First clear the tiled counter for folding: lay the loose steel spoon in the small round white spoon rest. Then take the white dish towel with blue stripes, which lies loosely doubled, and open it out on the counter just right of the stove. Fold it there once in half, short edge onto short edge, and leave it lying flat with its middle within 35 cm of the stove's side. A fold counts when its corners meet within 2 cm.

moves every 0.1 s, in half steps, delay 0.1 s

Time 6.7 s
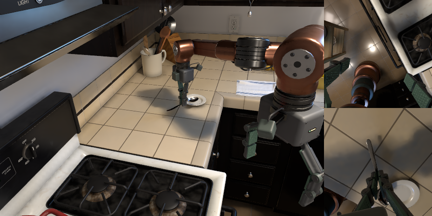C531 R519666533500600500451500587006e571582462 L555609351500600500454500589138e639557322

R527498564500546500500
R529500567500546500500
R530508573500540500500
R532516577500532500500
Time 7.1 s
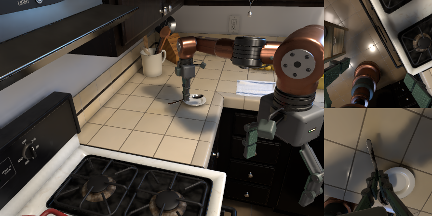C531 R523666545500600500476500597006e571583469 L555610351500600500454500589138e639557322

R532526577500520500500
R527528568
R520522545502504502500
hold
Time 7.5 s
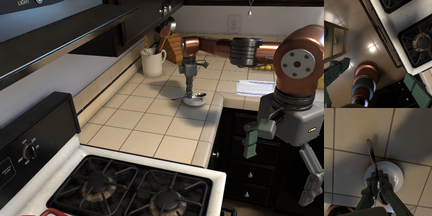C531 R528670557500600500487500599006e572587480 L555609352500600500455500589138e639557322

R503502507
hold
R500498500
hold
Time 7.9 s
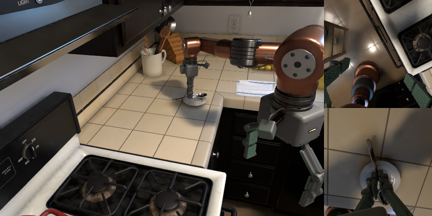C531 R529671559499600500488500599006e572588482 L555610351500600500454500589138e639557322

hold
R502508498
R502518498
R502520498
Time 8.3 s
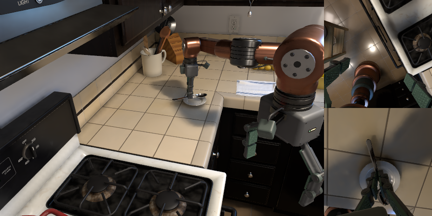C531 R529672559499600500488500599006e572588482 L555609351500600500455500589138e639557322

R500512500500500498510
R500502500
R500496498500500500518
R502494498
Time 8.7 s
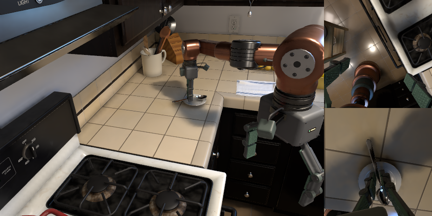C531 R529674559500600501488500599018e572590482 L555610351500600500455500589138e639557322

R500494500
hold
hold
hold
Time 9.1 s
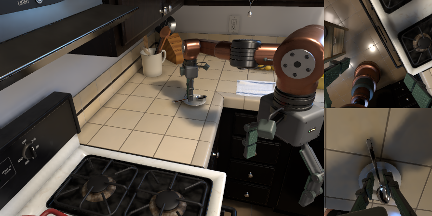C531 R529674559500600500488500599026e572589482 L555610351500600500454500589138e639557322

R502498498
hold
R502482498
R502456500
R516432514502502502500
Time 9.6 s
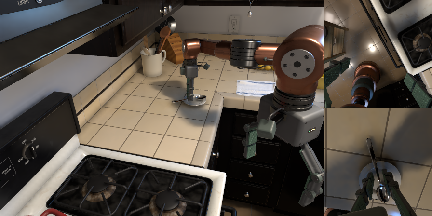C531 R529672559500600500488500599026e572589482 L555610351500600500454500589138e639557322

R539422538505508505500e502444498
R564436560509514509500e506448499
R584462579512518514500e505462505
R593484588514520516500
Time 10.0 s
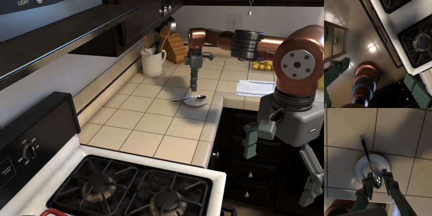C531 R535661565496600504493496600026e572581481 L555610351500600500454500589138e639558322

R598496593514520516500
R598500593514522516500
R600502593516522516500
R600504593516522514500
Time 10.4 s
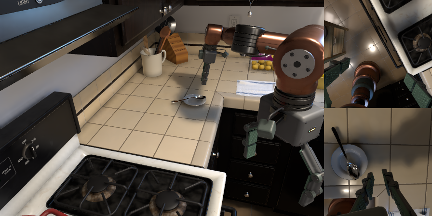C531 R551660581487598512506488599026e574578485 L555610351500600500455500589138e639558322

R603506589516520514500
R605512586512518514500
R608518580502516512500
R612522576495512509500
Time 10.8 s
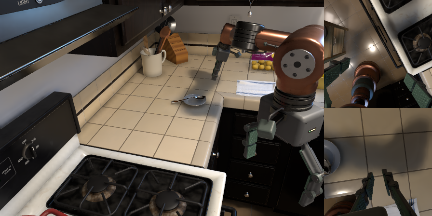C531 R569662596480596522518482597026e576577493 L555610351500600500454500589138e639558322

R613528571487508508500
R614532567483504508500
R615536561481504507500
R607534556483504508500
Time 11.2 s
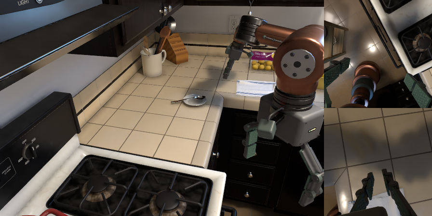C531 R588667608476596515524490597026e584577511 L555610351500600500455500589138e639558322

R596532548485504506500
R572522536489504505500
R542512520
hold
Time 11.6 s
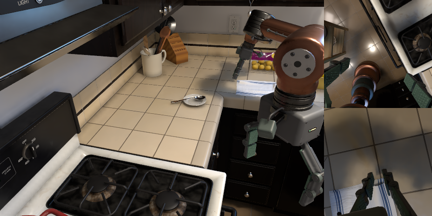C531 R603672616473596507526500597026e597577529 L555609352500600500454500589138e639558322

hold
hold
hold
hold
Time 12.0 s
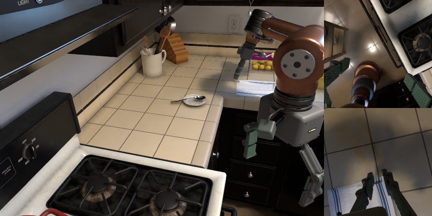C531 R604672616473596507526500596026e599577531 L555610351500600500454500589138e639558322

hold
R506510499
R512522498
R514530498
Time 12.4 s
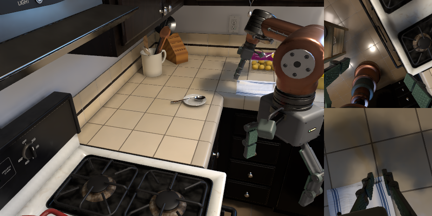C531 R604673616473596507526500596026e599577531 L555610351500600500455500589138e639558322

R512530498e505510507
R506520499
R502510498500500500492
hold
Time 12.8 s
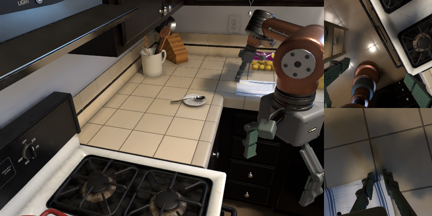C531 R606677616473596507526500596026e600578532 L555610351500600500455500589138e639558322

R498506500500498500490
R496506501500498498490
R496506501500500498492
R496504499500500500494
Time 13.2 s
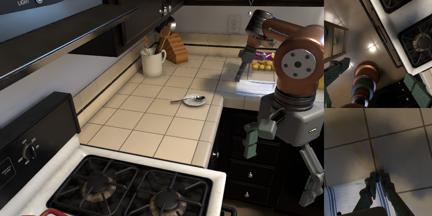C531 R606677616473596507526500597011e600578533 L555609351500600500454500589138e639558322

R496504499
hold
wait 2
R498500498
R495490491
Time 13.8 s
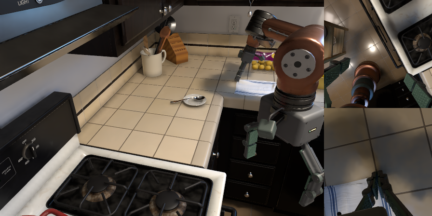C531 R605678616473596507526500597003e600578533 L555609351500600500455500589138e639558322

R493476481
R489466474500500500495
R492462473
R495472481
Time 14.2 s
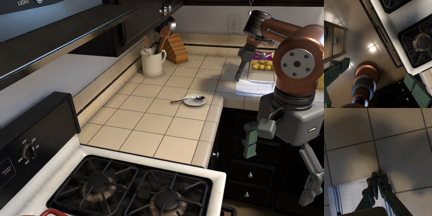C531 R604674613473596507526500597002e597578530 L555609351500600500454500589138e639558322

R497484490500500500500
hold
hold
hold
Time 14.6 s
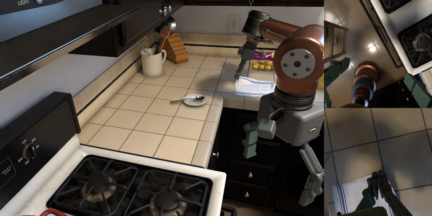C531 R603671612473596507526500597002e595577527 L555609352500600500455500589138e639558322

hold
R502500500
hold
hold
hold
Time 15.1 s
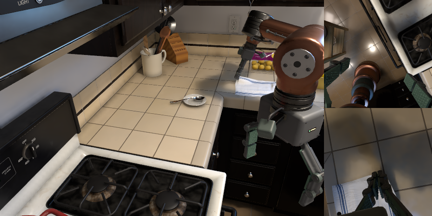C531 R604671612473596507526500597001e595577527 L555609351500600500455500589138e639558322

hold
hold
hold
R502502498
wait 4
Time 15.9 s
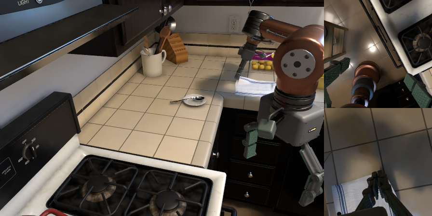C531 R604672612473596507526500597001e595577527 L555609351500600500454500589138e639558322

R502470486511498493500 L499498506500504502495
R504440470522496489500 L498496514501510504490
R502410454533494482500 L495496520501514506500
R500392445539492479500 L493496519501516508489
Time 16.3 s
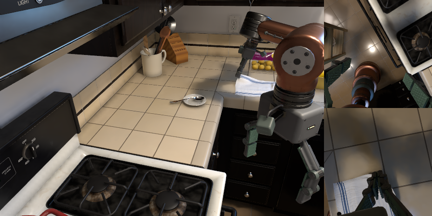C531 R604667609477596514525492597001e591577522 L555609353499600500457499590131e639557322

R498384441540490477500 L493496521501514508500
R496382441535488479500 L495494523501514508495
R493382436519480482500 L495494523501514508500
R488380430498472488500e485470435 L495494523501516508494
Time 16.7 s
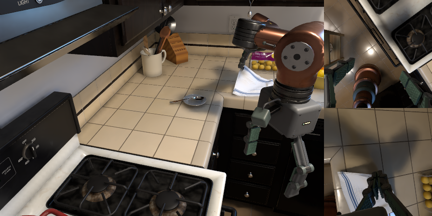C531 R604648599487593534517468593001e578576498 L554609357494600501465497594119e639557321

R484380425481466489500 L495494523501516508500
R480382425473462490500 L497494524501516508493
R478382424471462490500 L495494523501514508500
R477382422471462492500 L493494523501516508493
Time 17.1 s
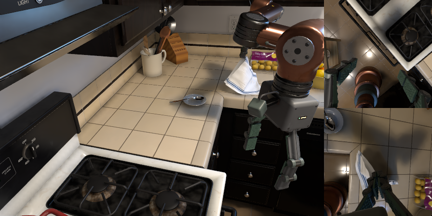C531 R601628587487596524496475597001e576570488 L553608361490599502474496597109e639557321

R476386416471462492500 L493494521501516508500
R474396410471460492500e520424475 L495494523501516508494
R471410403471460490500e530402462 L495494523501514508500
R468424397471458492500e536392446 L495494523501514508494
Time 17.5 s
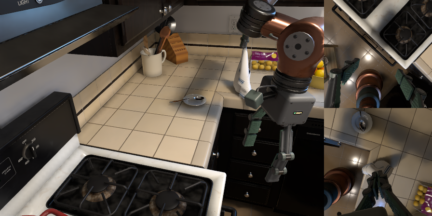C531 R596609573489599506474491596001e578560485 L551607365485599503484495599099e639557321

R467442390476458499500e546386432 L495496522501514508500
R466456384483456508500e548394418 L495496523501516508493
R465476378488456514500e543416409 L495496523501516508500
R463490374489456519500 L495494523501516508494
